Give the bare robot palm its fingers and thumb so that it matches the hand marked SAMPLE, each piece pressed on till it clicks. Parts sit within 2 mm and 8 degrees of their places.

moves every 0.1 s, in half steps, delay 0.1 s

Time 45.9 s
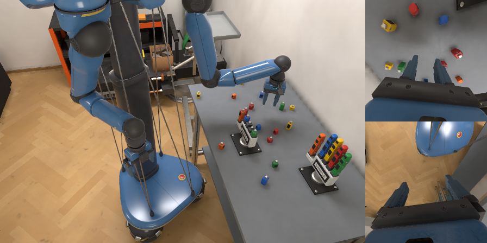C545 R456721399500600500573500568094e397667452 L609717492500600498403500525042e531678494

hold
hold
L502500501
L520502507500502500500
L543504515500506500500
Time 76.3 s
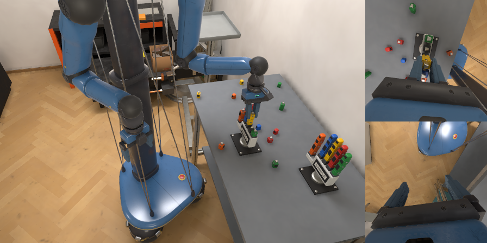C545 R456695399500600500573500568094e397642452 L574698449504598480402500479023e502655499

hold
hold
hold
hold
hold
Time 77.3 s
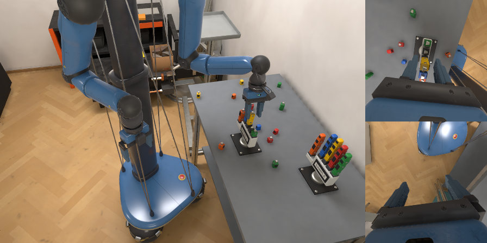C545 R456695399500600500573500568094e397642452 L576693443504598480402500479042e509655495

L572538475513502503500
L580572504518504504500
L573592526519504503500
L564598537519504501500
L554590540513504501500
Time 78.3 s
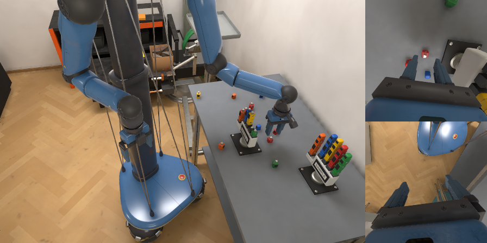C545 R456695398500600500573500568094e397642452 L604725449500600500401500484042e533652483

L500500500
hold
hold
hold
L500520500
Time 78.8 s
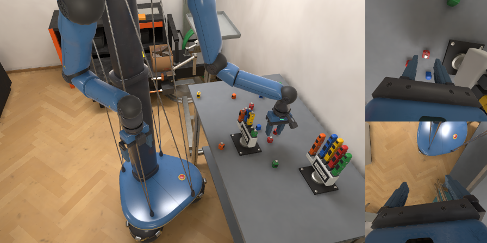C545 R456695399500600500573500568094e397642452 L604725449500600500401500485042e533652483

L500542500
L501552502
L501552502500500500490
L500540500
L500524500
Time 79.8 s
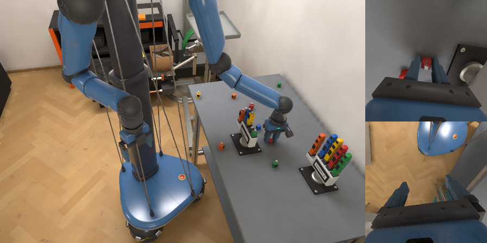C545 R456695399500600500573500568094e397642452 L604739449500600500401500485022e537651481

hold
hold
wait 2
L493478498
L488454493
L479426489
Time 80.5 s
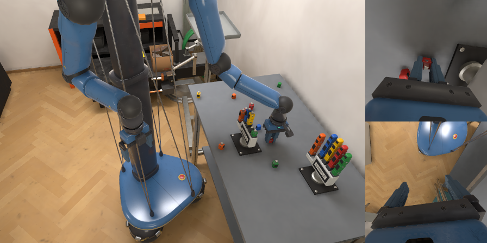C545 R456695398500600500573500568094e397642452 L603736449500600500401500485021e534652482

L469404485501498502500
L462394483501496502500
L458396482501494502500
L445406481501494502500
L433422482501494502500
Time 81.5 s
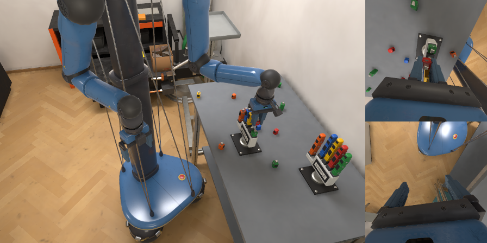C545 R456695399500600500573500568094e397642452 L577700441500600500402500479021e515655491

hold
L500502500
hold
hold
hold
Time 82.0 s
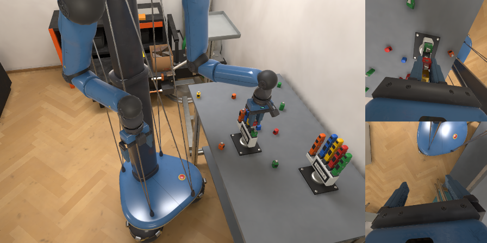C545 R456695398500600500573500568094e397642452 L576701441500600500402500479021e515655491

L499498498
L499498498
hold
hold
L499520502
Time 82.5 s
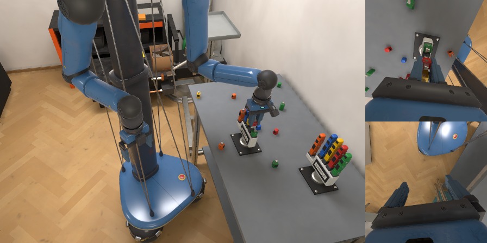C545 R456695398500600500573500568094e397642452 L575701441500600500402500479021e515655491

L498536507
L500530506
L501518502
L499508502
L497506503
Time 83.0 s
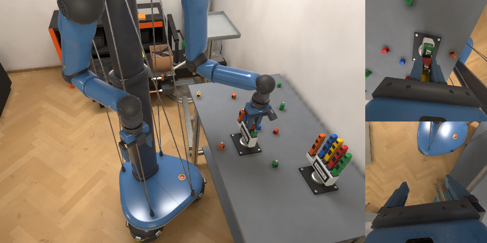C545 R456695399500600500573500568094e397642452 L575707442500600500402500479021e514655492

L497504497
L498502494
L499506496
L500510500
L500508500
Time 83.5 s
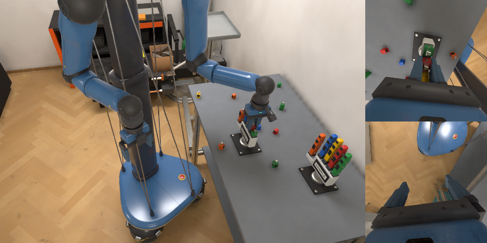C545 R456695399500600500573500568094e397642452 L575708442500600500402500479021e514655492

hold
hold
hold
L499514498
L498520499
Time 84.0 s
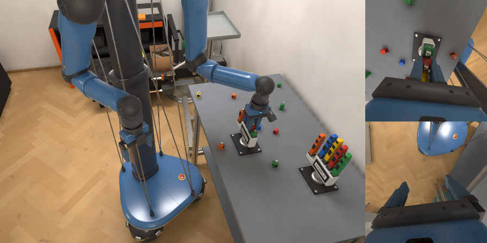C545 R456695399500600500573500568094e397642452 L575708442500600500402500479021e514655492

L498520499
L498518499
L498508499
L498496499
L498494499
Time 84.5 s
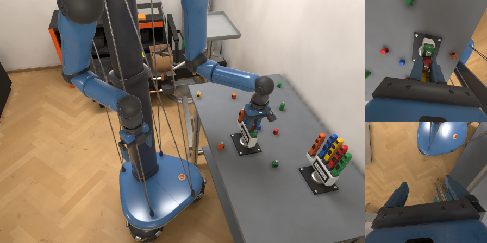C545 R456696399500600500573500568094e397642452 L575708442500600500402500479021e513655492

hold
hold
L498494499500500500521
hold
hold
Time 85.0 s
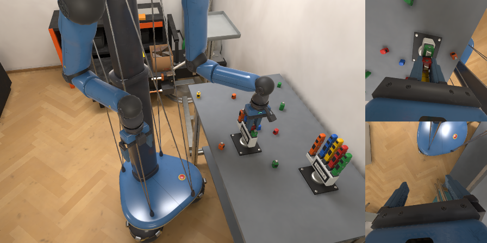C545 R456695399500600500573500568094e397642452 L575708442500600500402500479022e513655492

hold
hold
hold
L501496498500502500500
L497480495500508500500
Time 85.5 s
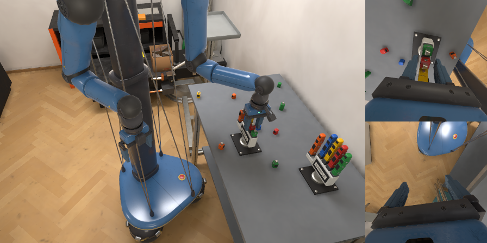C545 R456695399500600500573500568094e397642452 L575707442500600500402500480042e513655492

L487462491500516500500
L465454486500530500500
L441462480500544500500
L423496483500556500500
L416536489501564502500
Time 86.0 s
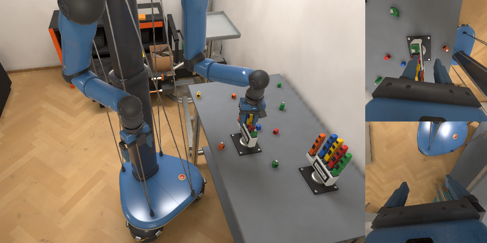C545 R456695398500600500573500568094e397642452 L563699438501600500401501514042e510655496

L422568496501566502500
L432584501500564500500
L447584504498554501500
L462572506499538502500
L476550504499522502500
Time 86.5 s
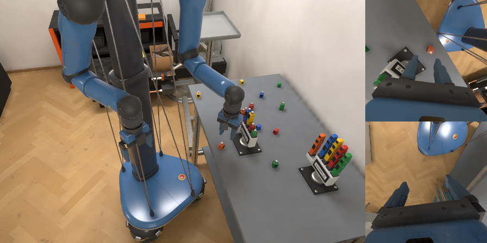C545 R456695399500600500573500568094e397642452 L546720438500600501422500562042e504654505

L486530504500512500500
L494514502
L498504501
hold
hold
L500500500
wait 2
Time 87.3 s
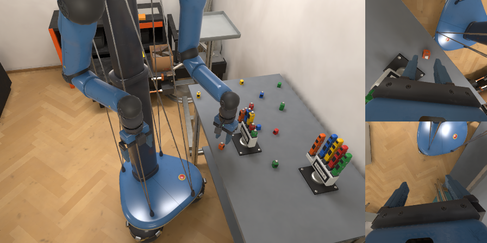C545 R456695399500600500573500568094e397642452 L544724438500600501425500566042e504654506

L500520500
L500542500
L502552499
L500554500498502501490
L500540500
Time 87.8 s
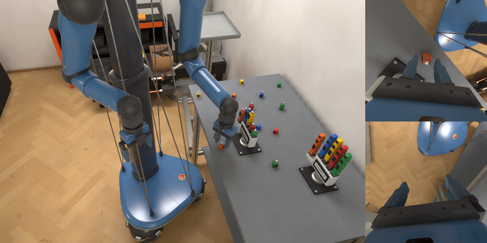C545 R456695399500600500573500568094e397642452 L544735438500600500425500567042e505655504

L500522500
L500510500
hold
hold
L500498500500500500468
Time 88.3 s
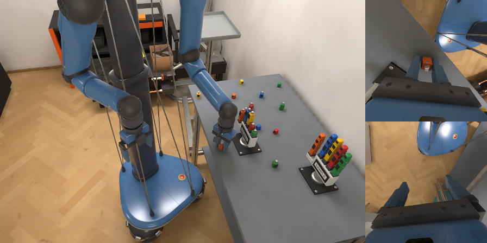C545 R456695399500600500573500568094e397642452 L545738438500600500426500567032e505655503

hold
hold
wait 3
L503478510500514500500
L505454519500534500500
L510436530500558500500
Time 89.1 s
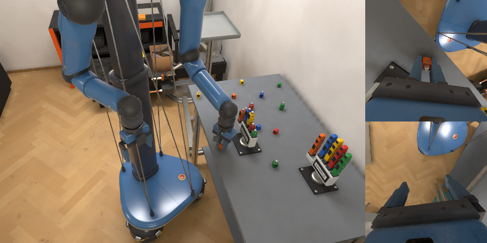C545 R456695398500600500573500568094e397642452 L545734439500600500431500573023e504654506

L512424538502580499500
L514424538502588499500
L514432536502590499500
L515438535502592499500
L518442537502592499500
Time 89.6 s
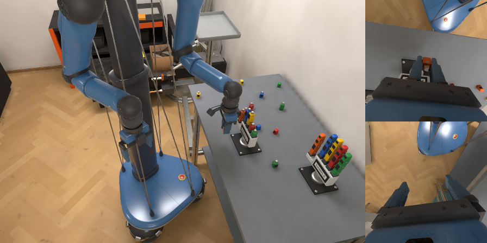C545 R456695399500600500573500568094e397642452 L548715449500600500502500600023e497653511

L521446540500590500500
L525450541500590500500
L533456541502590499500
L542460541502586499500
L551472538502578499500
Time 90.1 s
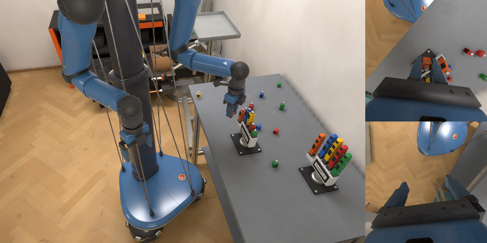C545 R456695399500600500573500568094e397642452 L556701460500600499577501563023e492652507

L558484532501568498500
L551494522502548499500
L538498513502528499500
L520500505502512499500
hold
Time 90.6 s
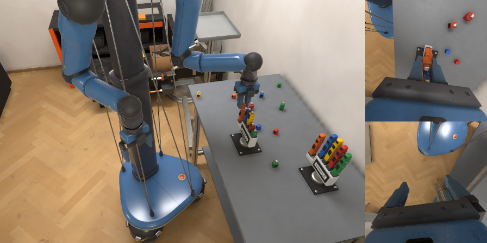C545 R456695398500600500573500568094e397642452 L568698466500600500598500521023e498654500

hold
L499508498
L501516496
L503516495
L504514499
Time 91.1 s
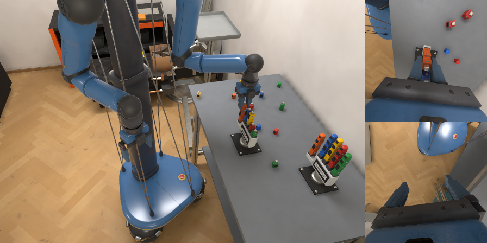C545 R456695399500600500573500568094e397642452 L568700466500600500598500521023e498654501

L499510502
L497510503
L498510499
L498510494
L499516496
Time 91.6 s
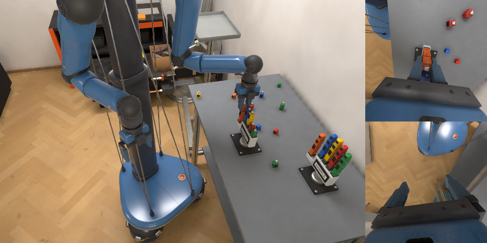C545 R456696399500600500573500568094e397642452 L568700466501600501598499521023e498654501

L500522500
hold
hold
L500522500
L500522500499500502500
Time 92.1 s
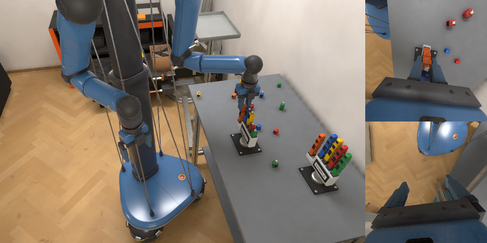C545 R456696399500600500573500568094e397642452 L568700466501600500598499521023e498654501

hold
hold
L501514498501494502500
L503508497501490502500
L504506499499504502500
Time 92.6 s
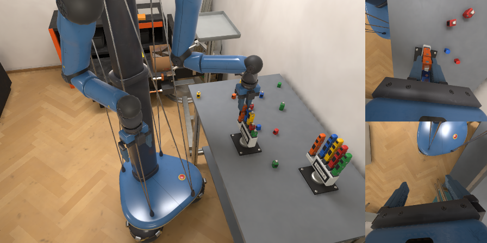C545 R456696399500600500573500568094e397642452 L568701466501600500597499524023e498654501

L505506503498518501500
L502506506500502500500
L495506505500484500500
L494506502500498500500
L493502498500516500500
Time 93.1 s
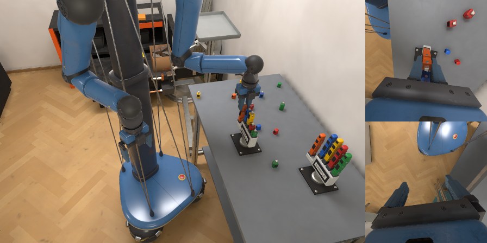C545 R456695398500600500573500568094e397642452 L568701466500600499597500524023e497654501

L495502495500502500500
L496502493501484502500
L497506497501492502500
L500512500498506501500
hold
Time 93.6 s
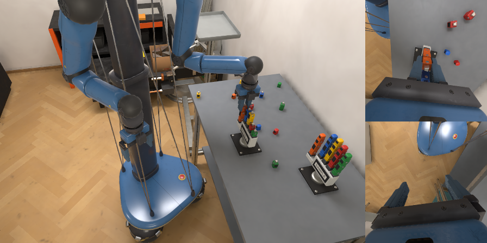C545 R456695399500600500573500568094e397642452 L568702466501600500597499523023e497654501

L498506501500502500500
hold
hold
L498514499
L498520499501500502500
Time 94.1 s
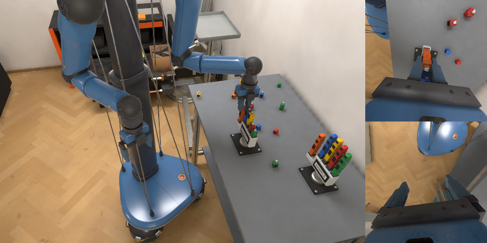C545 R456695399500600500573500568094e397642452 L568702466501600499598499521023e497654501

L498520499
L498518499
L498508499
L498496499
L498494499
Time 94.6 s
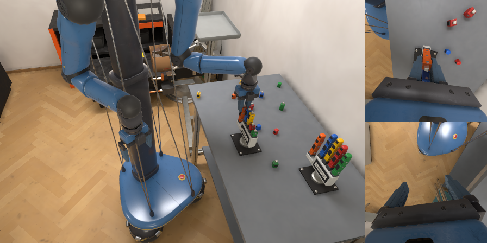C545 R456696399500600500573500568094e397642452 L569703466501600500598499521023e497654501

hold
hold
L498494499500500500519
hold
hold
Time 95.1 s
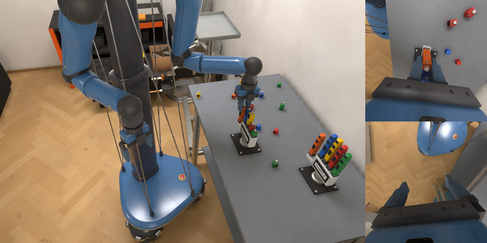C545 R456695399500600500573500568094e397642452 L569703466501600500598499521023e497654501

hold
hold
hold
L501498502
L499484511
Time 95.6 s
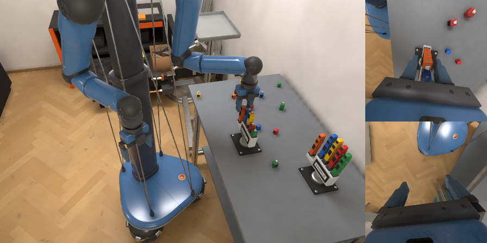C545 R456695398500600500573500568094e397642452 L568702466500600500598500521042e497654501

L500468525500496500500
L510466545500490500500
L522476560500482500500
L537510569501474502500
L548546572502470501500
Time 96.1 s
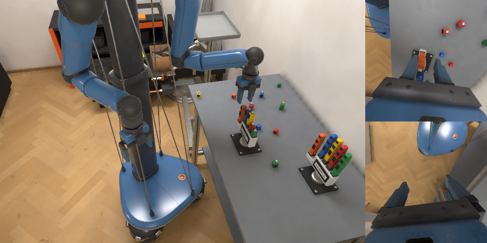C545 R456695398500600500573500568094e397642452 L572696477500600499595500531042e497654497

L544574565502470499500
L531586554502470499500
L519580542502478499500
L513568534501486498500
L509548525
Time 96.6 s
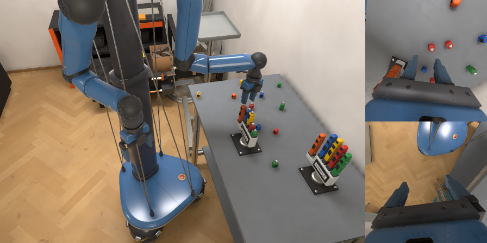C545 R456695399500600500573500568094e397642452 L580716492499600500585501553042e501655494

L504528514
L502512506
hold
hold
hold
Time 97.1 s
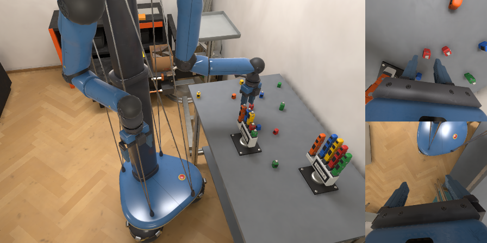C545 R456695399500600500573500568094e397642452 L581721495500600500584500555042e501655494

hold
L500520500
L500542500
L500554500
L502554499500500500490
L500540500
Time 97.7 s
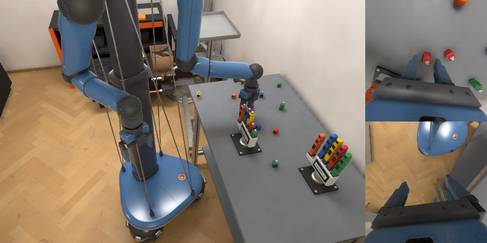C545 R456695399500600500573500568094e397642452 L581732495500600500584500555042e504655494

L498522501
L500510500
L500502500
hold
L500500500500500500468
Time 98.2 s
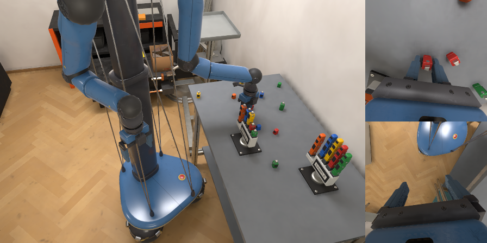C545 R456695399500600500573500568094e397642452 L581735495500600500584500555032e504655494

L500500500
hold
hold
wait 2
L504480491
L507458480500502500500
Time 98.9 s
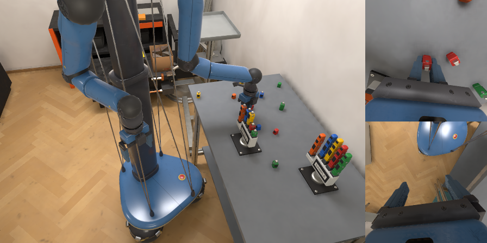C545 R456695399500600500573500568094e397642452 L582734494500600500584500555023e504655494

L512436460500506500500
L517422440498510501500
L521422422498514501500
L524430411501518502500
L524442403501520502500
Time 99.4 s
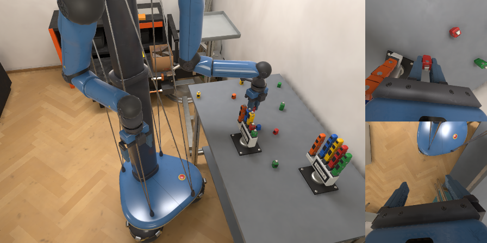C545 R456695399500600500573500568094e397642452 L586714477500600501589499545023e508655495

L521450397498522501500
L516452395498522501500
L508450397498520501500
L489448404498518501500
L470450417498516501500
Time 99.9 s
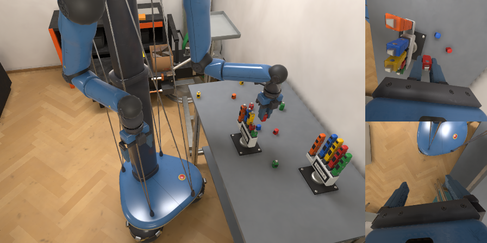C545 R456695398500600500573500568094e397642452 L589700449501600500596499527023e520655489

L449462447498512501500
L438474475501508502500
L448488493501504502500
L467496500
L486498502
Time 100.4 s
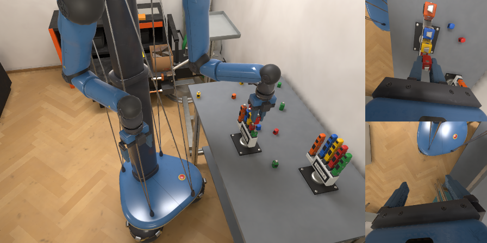C545 R456695399500600500573500568094e397642452 L576694441500600500598500521023e516655490

L496500501
hold
hold
L499508502
L499516504
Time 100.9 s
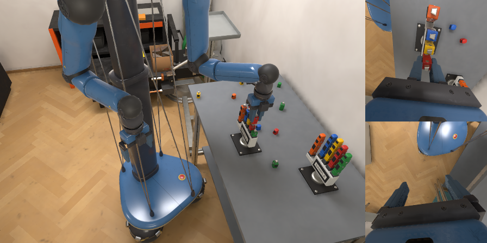C545 R456695398500600500573500568094e397642452 L575695441500600500598500521023e515655491

L501518504
L502514501
L499508502
L497504503
L498500499
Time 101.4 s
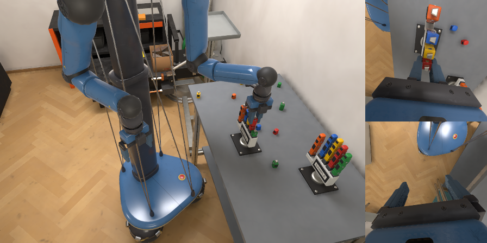C545 R456695398500600500573500568094e397642452 L575698442500600500598500521023e514655492

L498500494500500500500
L499506496
L500510500
L500508500
L500506500
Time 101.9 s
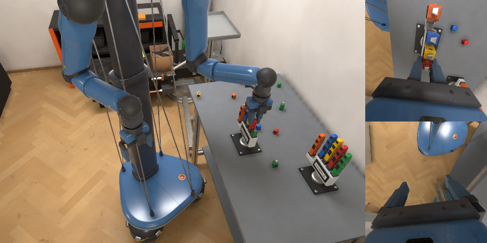C545 R456695399500600500573500568094e397642452 L575699442500600500598500521023e514655492

hold
hold
L500514500
L498520501
L498520499
L498518499
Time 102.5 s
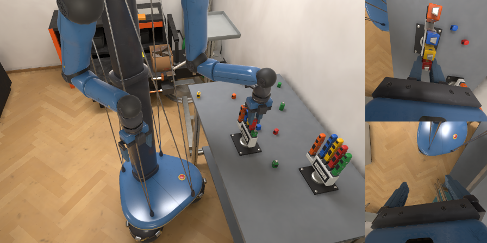C545 R456695399500600500573500568094e397642452 L575699442501600500598499521023e514655491

L498508499
L498496499
L498494499
hold
hold
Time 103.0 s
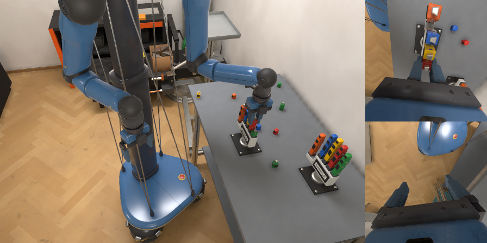C545 R457695398500600500573500568094e397642452 L575699442500600500598500521023e514655492

L498494499500500500519
hold
hold
hold
hold
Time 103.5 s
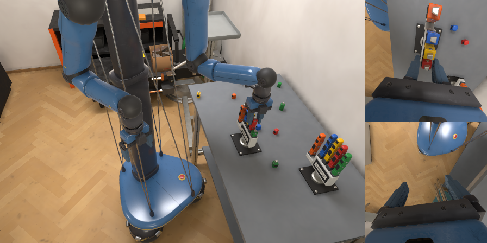C545 R456695398500600500573500568094e397642452 L575699442500600500598500521042e514655492

hold
L501496498
L507482486500496500500
L514466474500490500500
L538462471500484500500
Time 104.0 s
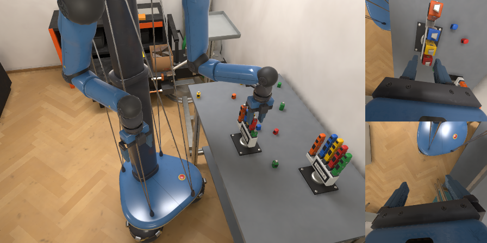C545 R456695399500600500573500568094e397642452 L576694439500600500597500524042e517655489

L563470481500478500500
L587498508500468500500
L602524533500460500500
L603538554500456500500
L594544568500454500500
